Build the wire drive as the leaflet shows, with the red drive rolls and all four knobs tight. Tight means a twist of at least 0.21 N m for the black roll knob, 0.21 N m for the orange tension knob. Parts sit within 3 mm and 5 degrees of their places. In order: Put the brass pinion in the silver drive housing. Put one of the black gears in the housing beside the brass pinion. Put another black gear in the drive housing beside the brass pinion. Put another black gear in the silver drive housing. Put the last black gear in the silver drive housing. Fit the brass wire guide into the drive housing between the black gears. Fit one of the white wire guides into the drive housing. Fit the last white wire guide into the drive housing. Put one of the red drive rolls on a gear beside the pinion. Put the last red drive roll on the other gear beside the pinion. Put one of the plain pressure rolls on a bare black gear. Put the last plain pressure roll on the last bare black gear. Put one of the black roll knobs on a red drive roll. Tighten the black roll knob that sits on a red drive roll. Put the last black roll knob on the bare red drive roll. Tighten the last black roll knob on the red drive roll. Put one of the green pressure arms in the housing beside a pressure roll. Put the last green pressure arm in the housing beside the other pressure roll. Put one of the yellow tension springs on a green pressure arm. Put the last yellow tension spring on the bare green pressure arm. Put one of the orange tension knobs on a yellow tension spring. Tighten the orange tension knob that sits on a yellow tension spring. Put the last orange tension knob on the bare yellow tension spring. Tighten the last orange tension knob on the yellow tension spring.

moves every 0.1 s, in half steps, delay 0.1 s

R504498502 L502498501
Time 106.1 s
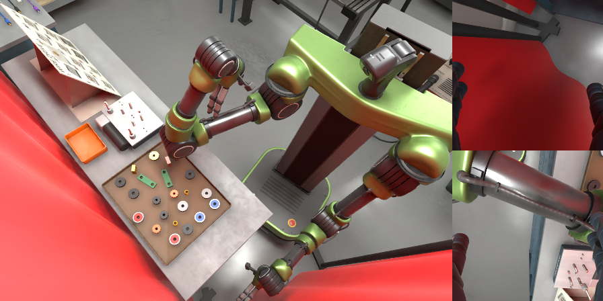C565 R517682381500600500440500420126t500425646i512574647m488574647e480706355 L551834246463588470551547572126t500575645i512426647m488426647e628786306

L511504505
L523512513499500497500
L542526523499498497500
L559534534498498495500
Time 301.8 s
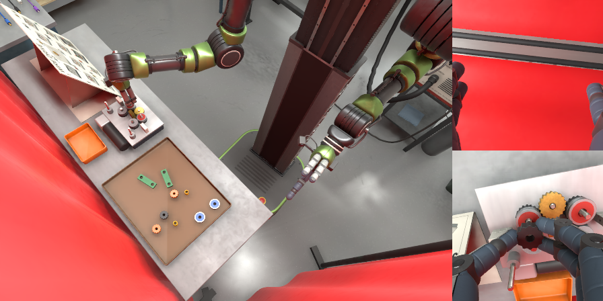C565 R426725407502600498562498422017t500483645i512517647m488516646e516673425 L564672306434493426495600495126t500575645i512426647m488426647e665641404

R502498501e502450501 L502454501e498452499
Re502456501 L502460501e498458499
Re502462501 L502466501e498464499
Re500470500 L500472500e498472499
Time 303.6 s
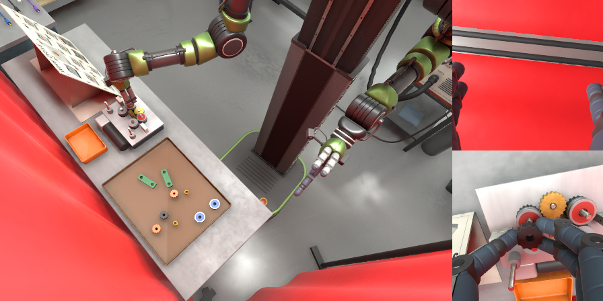C565 R426725407502600498562497422017t500483645i512517647m488516646e517662423 L567661304434493426495600495126t500575645i512426647m488426647e669631402

R477498515 B498513500
R472498518 B498514500
R470500519 B497515500
R467498520 B497516500
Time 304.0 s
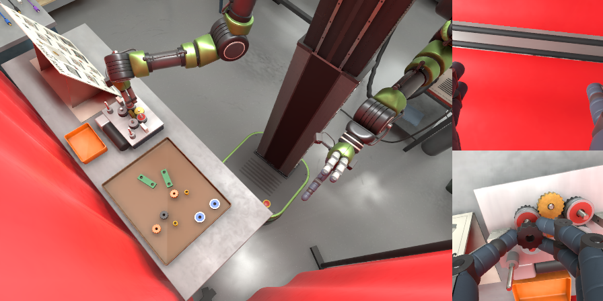C565 R426725406502600498562498422017t500483645i512517647m488516646e518661419 L572661301434493426495600495126t500575645i512426647m488426647e674631399

R469498521 B497517500
R469498521 B497517500
R467496520 B496517500
R469498521 B497516500
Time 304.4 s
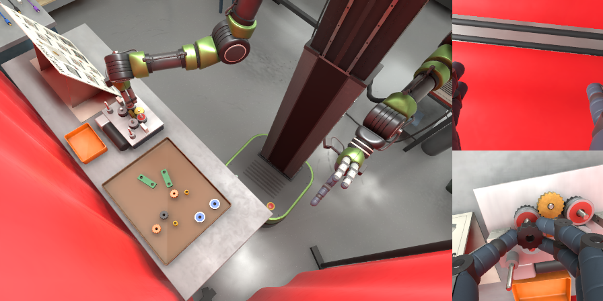C565 R426725406502600498562498422017t500483645i512517647m488516646e519660416 L577661298434493426495600495126t500575645i512426647m488426647e678631396

R469498521 B497516500
R469500521 B497515500
R470498519 B497514500
R475498516 B498513500
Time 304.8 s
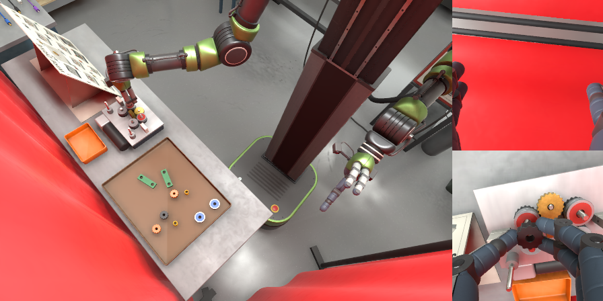C565 R426725406502600498562497422017t500483645i512517647m488516646e520659412 L583661294434493426495600495126t500575645i512426647m488426647e685631392

R477498515 B498512500
R481498512 B498510500
R483498511 B499508500
R488500510 B499506500
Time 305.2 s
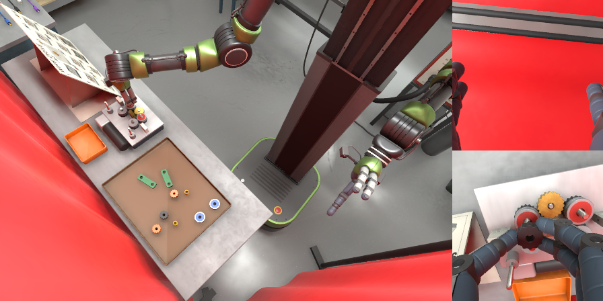C565 R426725406502600498562498422017t500483645i512517647m488516646e520657410 L587661292434493426495600495126t500575645i512426647m488426647e689631390

R491500507 B499504500
hold
hold
hold
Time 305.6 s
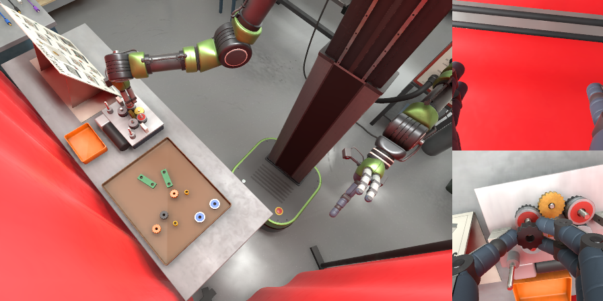C565 R426725406502600498562498422017t500483645i512517647m488516646e520657410 L588661291434493426495600495126t500575645i512426647m488426647e690631389

hold
hold
hold
R504502499
R504508499
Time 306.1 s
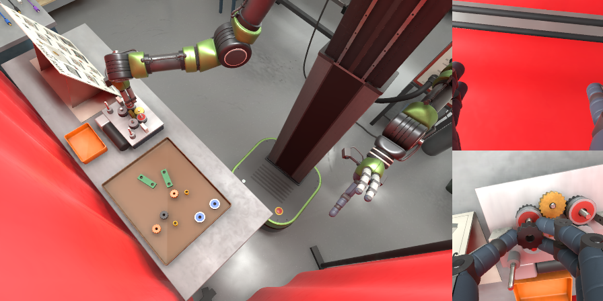C565 R426725407502600498562498422017t500483645i512517647m488516646e520657410 L588661291434493426495600495126t500575645i512426647m488426647e690631389

R504512499t500516494i500483493m500484493
R504514499
hold
R502504501
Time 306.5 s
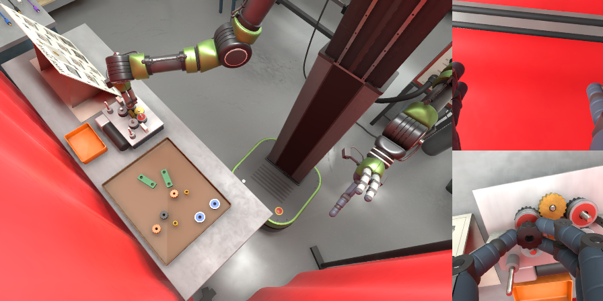C565 R426727406502600498562498422017t500483645i512517646m488516646e520657410 L588661291434493426495600495126t500575645i512426647m488426647e690631389

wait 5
R503498499
hold
hold
R503504499
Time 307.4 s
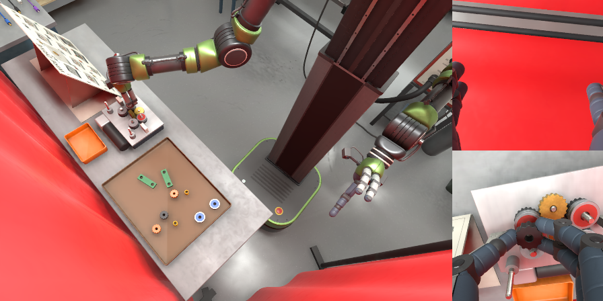C565 R426728406502600498562498422017t500482645i512516646m488516646e520657410 L588661291434493426495600495126t500575645i512426647m488426647e690631389

R503508499
R503510499
R503508499
R502506501500504500500
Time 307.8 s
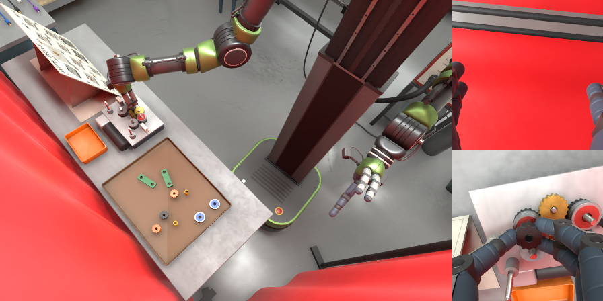C565 R426729406502600498562498422017t500482645i512516646m488515646e520657409 L588661291434493426495600495126t500575645i512426647m488426647e690631389

R503502499500514500500
R504500499500542500500
R504500499500574500500
R504500499500606500500
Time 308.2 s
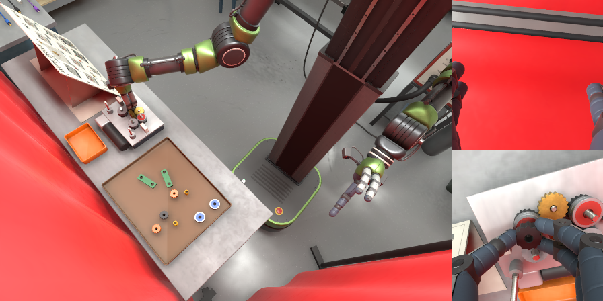C565 R426730406501600498545498411017t500482645i512516646m488515646e517656408 L588661291434493426495600495126t500575645i512426647m488426647e690631389

R504500499500624500500
R504500499500634500500
R507498498501638498500
R505498498499640497500
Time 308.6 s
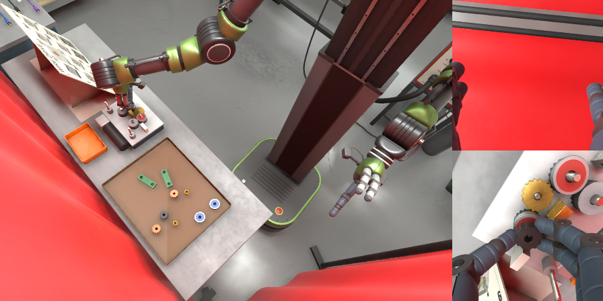C565 R427730406498600498471497404017t500482645i512516646m488515646e504649406 L588661291434493426495600495126t500575645i512426647m488426647e690631389

R505498498499640497500
R505498498499638497500
R505498498499638497500
R506498496499638497500t500518493i500485494m500486494
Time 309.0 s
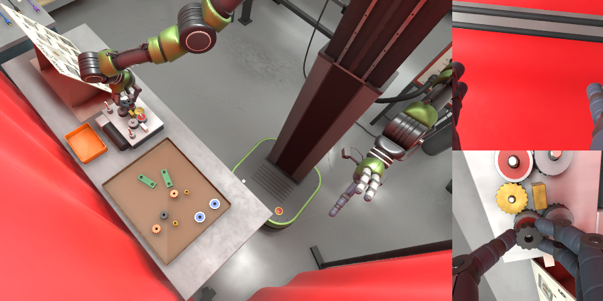C565 R427730406497600499410497457017t500482645i512516646m488515646e491640408 L588661291433493426495600495126t500575645i512426647m488426647e690631389

R506498496498638499500
R504498495500638500500
R503498497500638500500
R503498497498638499500
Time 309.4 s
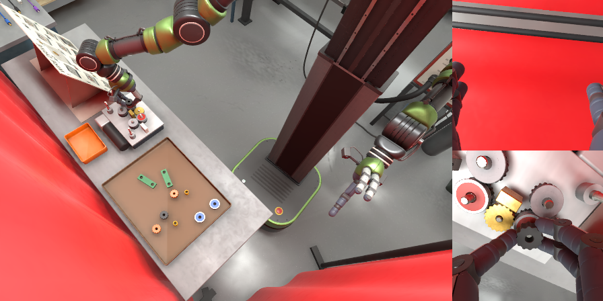C565 R427730406498600502407497537017t500483645i512516646m488516646e492640414 L588661292434493426495600495126t500575645i512426647m488426647e690631390

R503498497497638501500
R501498496497638501500
R501498496499638502500
R501498498499638502500
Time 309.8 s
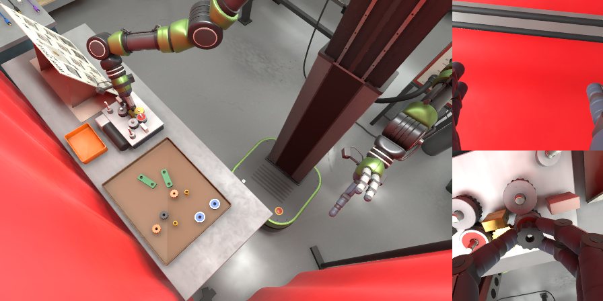C565 R427730406499600502454497589017t500483645i512517646m488516646e500647417 L588661292434493426495600495126t500575645i512426647m488426647e690631390

R501498498499638502500
R501498498499638502500
R503498499499638502500
R502498501501638503500
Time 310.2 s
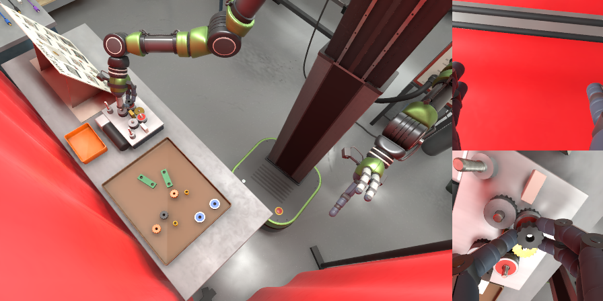C565 R426730406502600502544497590017t500483645i512517646m488516646e518656417 L588661292434493426495600495126t500575645i512426647m488426647e690631390

R502498501501636503500
R503498499501624503500
R503498499501604503500
R503498499501568503500
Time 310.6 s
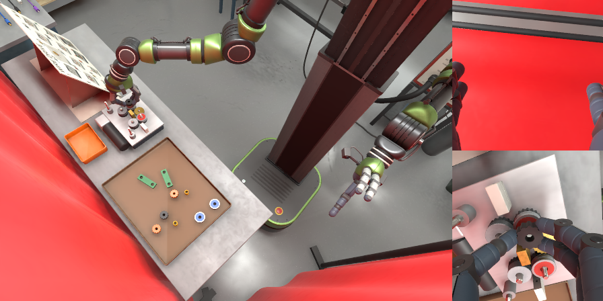C565 R426730406503600500593497536017t500483645i512517646m488516646e526659415 L588661291434493426495600495126t500575645i512426647m488426647e690631389

hold
hold
hold
hold
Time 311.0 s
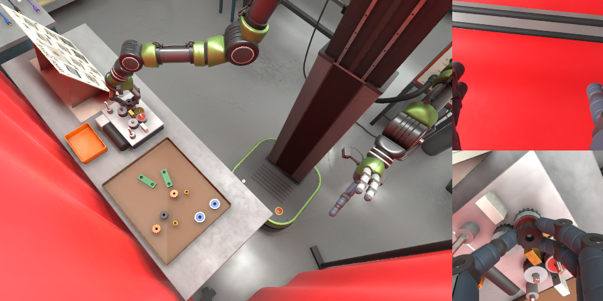C565 R426730406502600500598498522017t500483645i512517646m488516646e527660415 L588661292434493426495600495126t500575645i512426647m488426647e690631389

R503496497502496501500t500509497i500491497m500492497
R503496497502494501500t500499500i500499500m500499500
R503496499502492501500t500499500i500501500m500502500
R503496499502486501500t500498500i500503500m500503500
R503494499501460503500t500497500i500503500m500504500
